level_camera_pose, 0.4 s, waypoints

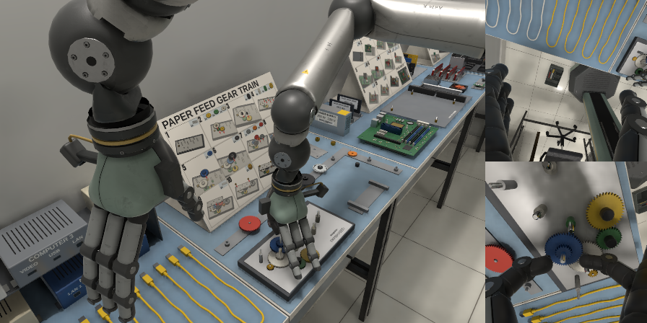R 58 574 553, -4 100 1, 42 3 -91, 28, tips 0 -24 129, 23 98 133, 0 22 131, -23 100 131. L -115 305 286, 0 100 0, 49 0 87, 126, tips 0 76 145, 23 -74 147, 0 -74 147, -23 -74 147. Base. Camera 1426, -3 55 84, 100 5 0
R515644388496600501542503409028t500500500i500500500m500500500r500500500 L471576321500600500549500587126t500500500i500500500m500500500r500500500 B500500500

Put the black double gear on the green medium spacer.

R516636394496600501542503409028t500500499i500504496m500501500r500504496
